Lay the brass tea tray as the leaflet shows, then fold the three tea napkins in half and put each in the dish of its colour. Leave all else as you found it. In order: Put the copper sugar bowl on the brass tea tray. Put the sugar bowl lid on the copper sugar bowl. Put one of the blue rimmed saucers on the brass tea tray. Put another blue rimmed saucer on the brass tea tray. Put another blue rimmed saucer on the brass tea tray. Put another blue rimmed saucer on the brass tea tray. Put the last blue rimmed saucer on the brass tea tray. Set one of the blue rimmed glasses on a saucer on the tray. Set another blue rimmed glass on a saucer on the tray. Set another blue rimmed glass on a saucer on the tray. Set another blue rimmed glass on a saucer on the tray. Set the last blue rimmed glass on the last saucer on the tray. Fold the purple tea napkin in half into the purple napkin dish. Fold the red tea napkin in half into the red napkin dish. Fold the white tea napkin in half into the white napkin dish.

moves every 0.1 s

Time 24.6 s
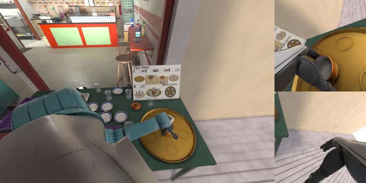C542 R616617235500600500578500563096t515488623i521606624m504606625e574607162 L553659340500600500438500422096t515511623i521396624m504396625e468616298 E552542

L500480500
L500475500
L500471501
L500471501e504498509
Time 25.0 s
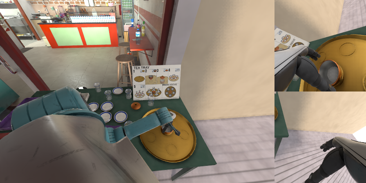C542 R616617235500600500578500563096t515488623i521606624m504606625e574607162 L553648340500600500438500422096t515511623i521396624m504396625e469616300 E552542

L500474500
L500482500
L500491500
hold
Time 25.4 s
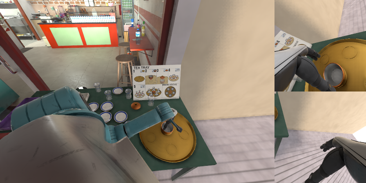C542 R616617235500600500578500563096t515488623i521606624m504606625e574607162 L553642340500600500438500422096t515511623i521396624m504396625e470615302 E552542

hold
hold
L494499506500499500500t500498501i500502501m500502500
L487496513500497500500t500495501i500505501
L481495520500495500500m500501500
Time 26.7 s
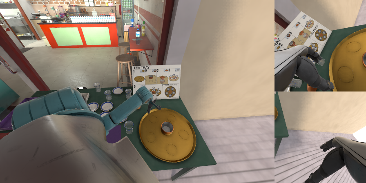C542 R616617235500600500578500563096t515488623i521606624m504606625e574607162 L525637367501600500458500409074t515498625i521409626m504409625e455612309 E552542

L467502535500491501500t500494500i500504500m500505500
L467502536500491500500t500492500i500504500m500505500e486492511
L466502535500491500500t500495500i500506500m500505500
L466505534501491500500m500505500
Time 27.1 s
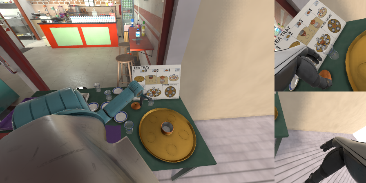C542 R616617235500600500578500563096t515488623i521606624m504606625e574607162 L511638382501600499470499405061t515491625i521414626m504415625e449608313 E552542

L469510532501492500500t500497500i500504500m500505500
L476521525500494500500t500497500i500505500m500505500
L484531517500496501500t500497500i500505500m500504500
L492535508t500496500
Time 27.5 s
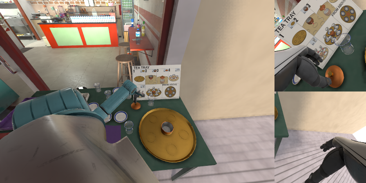C542 R616617235500600500578500563096t515488623i521606624m504606625e574607162 L500646392500600499479499402052t515488625i521421626m504421625e447607314 E552542

L497532503501499500500
L500527500i500503500m500502500
L500522499i500501500m500501500
L501516499t500499500i500499500
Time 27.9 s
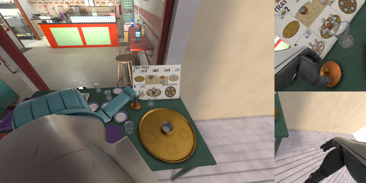C542 R616617235500600500578500563096t515488623i521606624m504606625e574607162 L499658393500600500480500402047t515485625i521424626m504423625e449609312 E552542

L500511500i500499500m500499500
L500505500
L500502500
hold
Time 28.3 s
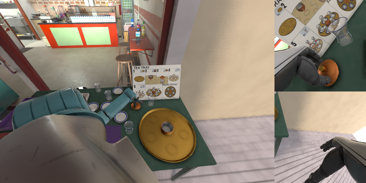C542 R616617235500600500578500563096t515488623i521606624m504606625e574607162 L499661393500600500480500402047t515485625i521422626m504422625e450609311 E552542

hold
Lt500495500i500505500m500505500
hold
Lt500495500i500506500m500505500
Lt500495500i500506500m500505500
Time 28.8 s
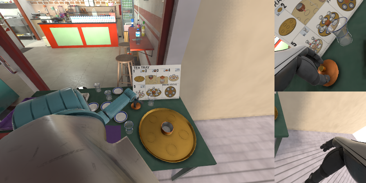C542 R616617235500600500578500563096t515488623i521606624m504606625e574607162 L499661393500600500480500402038t516480625i521427626m504427625e450609311 E552542

Lt500495500i500506500m500505500
Lt500495500i500506500m500505500
Lt500495500i500506500m500505500
Lt499495500i500506500m500505500
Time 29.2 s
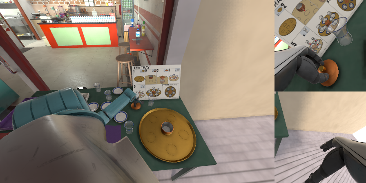C542 R616617235500600500578500563096t515488623i521606624m504606625e574607162 L499661393500600500480500402026t516475625i521434626m504432625e450609311 E552542

Lt499494500i500506500m500505500
Lt500494500i500506500m500505500
Lt500494500i500502500m500505500
Lt500494500m500505500
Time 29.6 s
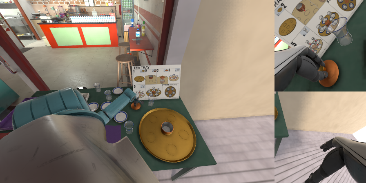C542 R616617235500600500578500563096t515488623i521606624m504606625e574607162 L499661393500600500480500402015t515469625i521440626m505439626e450609311 E552542

Lt500499499m500505499
Lm500505500
Lt500495499i500504499m500501500
Lt501489498i500506498m500501499
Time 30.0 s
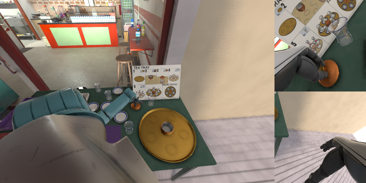C542 R616617235500600500578500563096t515488623i521606624m504606625e574607162 L499661393500600500480500402013t515469625i521440626m504442626e450609311 E552542

Lt501488497i500506498
Lm500502498
Li499506498
L500499500t500491498i499507498
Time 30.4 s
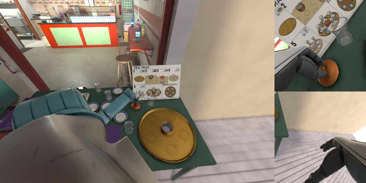C542 R616617235500600500578500563096t515488623i521606624m504606625e574607162 L499661393500600500480500402010t515466624i522440626m504441625e450609311 E552542

L500494500
L500488500
L500481501
L500476500
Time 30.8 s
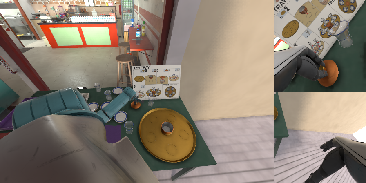C542 R616617235500600500578500563096t515488623i521606624m504606625e574607162 L499656393500600500480500402011t515466625i521440626m504441625e449609312 E552542

L501471500
L503468498
L509467492500502500500
L516470485500505500500
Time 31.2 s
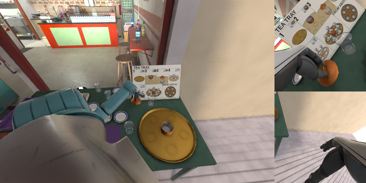C542 R616617235500600500578500563096t515488623i521606624m504606625e574607162 L501643392500600500479500402011t515466625i521440626m504441625e448608314 E552542

L522479478499507500500
L526488474499507500500
L528494471500507500500
L528497470500508500500
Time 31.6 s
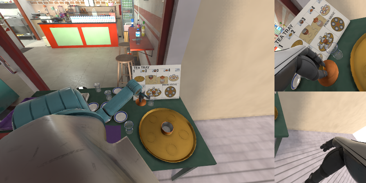C542 R616617234500600500578500563096t515488623i521606624m504606625e574607162 L511637382500600500469500405011t515466625i521440626m504441625e450609313 E552542

L528498470500508500500
L529498471499508500500
L529498471499508500500e510503497
L529498470500508500500
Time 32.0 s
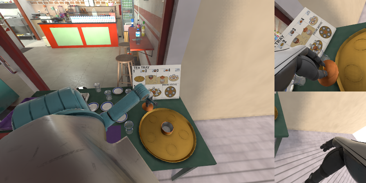C542 R616617235500600500578500563096t515488623i521606624m504606625e574607162 L523636369500600500459500409011t515466625i521440626m504441625e454611311 E552542

L528498470500508500500
L528498470500508500500
L529498471500508500500
L529498471499508499500t502491497
